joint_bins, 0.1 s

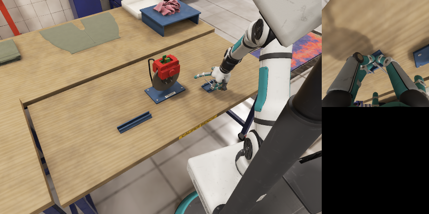R joints 20 34 106 22 28 -55, 615 -158 54, 27 9 -96, 92 27 28, 151, tips 0 -16 146, 12 -3 150, 69 94 130, -69 95 130, -13 -4 150. Torso joints 625. Base. Camera -167 412 892, 64 -20 -74, -32 -95 -2

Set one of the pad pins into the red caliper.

128 127 128 127 129 129 244 128 128 128 128 128 128 128 128 128 128 128 128 128 128 128 128 128 128 128
